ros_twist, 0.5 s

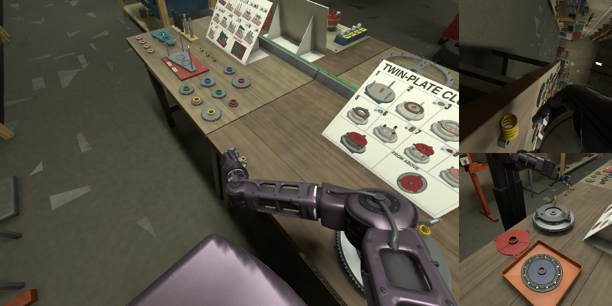R 347 305 892, 81 20 -55, -24 97 1, 24, tips 13 14 104, 13 65 105, 6 36 62, -8 34 56, -18 33 50. Base. Head 50 55. Camera 97 55 1430, 37 44 -82, 77 -64 0

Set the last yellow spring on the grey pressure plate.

twist: {linear: {x: -0.002, y: -0.002, z: -0.028}, angular: {x: 0.00, y: 0.00, z: 0.14}}
gripper: {position: 0.022}
thumb: {thumb_x: 0.000, thumb_y: 0.002, thumb_z: 0.000}
index: {index_x: 0.000, index_y: -0.003, index_z: 0.000}
middle: {middle_x: 0.000, middle_y: 0.000, middle_z: 0.001}
ring: {ring_x: -0.002, ring_y: 0.000, ring_z: 0.001}
little: {little_x: 0.002, little_y: 0.000, little_z: 0.000}
cmd_vel: {linear: {x: 0.000, y: 0.000}, angular: {z: 0.000}}
head: {pan: 0.00, tilt: 0.00}
